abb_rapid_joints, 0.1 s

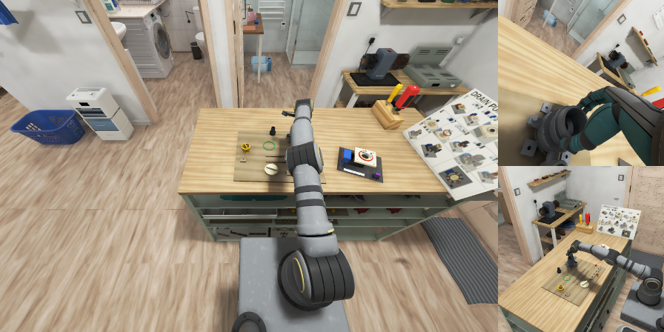R joints -6 67 -32 42 15 42 27, 709 -106 79, 0 0 -100, 83 -56 0, 50, tips 12 5 105, 20 67 105, 5 69 106. Torso joints 594. Base. Head 0 53. Camera 15 159 678, 60 0 -80, 0 -100 0
MoveAbsJ [-6.0,67.0,-32.4,42.1,14.5,42.0,26.8], vmax, fine, tool0;
g_MoveTo 50.1;
Set_thumb [12.5,5.3,104.8];
Set_index [19.9,67.4,105.4];
Set_middle [5.1,68.6,105.6];
Set_torso [594.1];
Set_base [0.0,0.0,0.0];
Set_head [-0.1,52.9];

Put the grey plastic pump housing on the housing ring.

g_MoveTo 32.2;
Set_thumb [14.6,37.1,98.7];
Set_index [19.1,51.9,103.2];
Set_middle [5.2,51.5,101.3];
Set_head [0.1,52.9];
